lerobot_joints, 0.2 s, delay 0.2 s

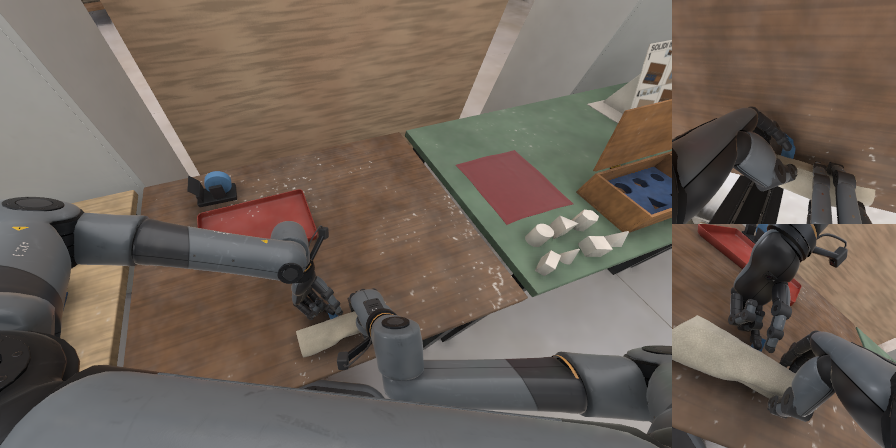R joints 25 51 -93 130 -14 -72 85, 309 -34 41, -2 -1 -100, 94 33 -2, 38, tips 16 16 124, 26 71 124, 6 71 124, -14 43 56. L joints 50 57 -88 122 80 -59 141, 321 35 42, -44 -75 -50, -1 -55 83, 10, tips 17 -28 124, 25 -65 125, 6 -44 75, -13 -40 66. Torso joints 759. Base. Head 6 54. Camera 123 7 683, 58 6 -81, 10 -100 0
{"right_j1.pos": 25.0, "right_j2.pos": 50.6, "right_j3.pos": -92.7, "right_j4.pos": 129.9, "right_j5.pos": -14.4, "right_j6.pos": -72.2, "right_j7.pos": 85.1, "right_grip.pos": 40, "right_thumb_x.pos": 16.4, "right_thumb_y.pos": 16.2, "right_thumb_z.pos": 123.6, "right_index_x.pos": 25.7, "right_index_y.pos": 70.8, "right_index_z.pos": 124.3, "right_middle_x.pos": 5.6, "right_middle_y.pos": 71.2, "right_middle_z.pos": 124.4, "right_ring_x.pos": -13.6, "right_ring_y.pos": 42.7, "right_ring_z.pos": 56.1, "left_j1.pos": 50.3, "left_j2.pos": 56.7, "left_j3.pos": -87.8, "left_j4.pos": 122.3, "left_j5.pos": 80.1, "left_j6.pos": -58.9, "left_j7.pos": 141.3, "left_grip.pos": 11, "left_thumb_x.pos": 17.0, "left_thumb_y.pos": -27.8, "left_thumb_z.pos": 123.5, "left_index_x.pos": 25.1, "left_index_y.pos": -64.7, "left_index_z.pos": 124.7, "left_middle_x.pos": 5.6, "left_middle_y.pos": -44.0, "left_middle_z.pos": 74.9, "left_ring_x.pos": -13.1, "left_ring_y.pos": -40.3, "left_ring_z.pos": 66.4, "t1.pos": 758.6, "forward.pos": 0.0, "left.pos": 0.0, "turn_left.pos": 0.0, "pan.pos": 5.6, "tilt.pos": 54.5}

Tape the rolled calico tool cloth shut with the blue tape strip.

{"right_j1.pos": 24.7, "right_j2.pos": 49.9, "right_j3.pos": -93.6, "right_j4.pos": 126.9, "right_j5.pos": -15.8, "right_j6.pos": -70.0, "right_j7.pos": 86.6, "right_grip.pos": 24, "right_thumb_x.pos": 17.5, "right_thumb_y.pos": 27.7, "right_thumb_z.pos": 122.0, "right_index_x.pos": 24.9, "right_index_y.pos": 65.2, "right_index_z.pos": 123.2, "right_middle_x.pos": 5.6, "right_middle_y.pos": 67.3, "right_middle_z.pos": 123.0, "right_ring_x.pos": -13.5, "right_ring_y.pos": 42.7, "right_ring_z.pos": 56.0, "left_j1.pos": 50.4, "left_j2.pos": 56.7, "left_j3.pos": -87.8, "left_j4.pos": 122.2, "left_j5.pos": 80.1, "left_j6.pos": -58.9, "left_j7.pos": 141.3, "left_grip.pos": 11, "left_thumb_x.pos": 16.9, "left_thumb_y.pos": -28.2, "left_thumb_z.pos": 123.3, "left_index_x.pos": 25.1, "left_index_y.pos": -65.0, "left_index_z.pos": 124.8, "left_middle_x.pos": 5.6, "left_middle_y.pos": -43.9, "left_middle_z.pos": 75.2, "left_ring_x.pos": -13.3, "left_ring_y.pos": -40.3, "left_ring_z.pos": 66.6, "t1.pos": 758.6, "forward.pos": 0.2, "left.pos": 0.0, "turn_left.pos": 0.0, "pan.pos": 5.5, "tilt.pos": 54.4}
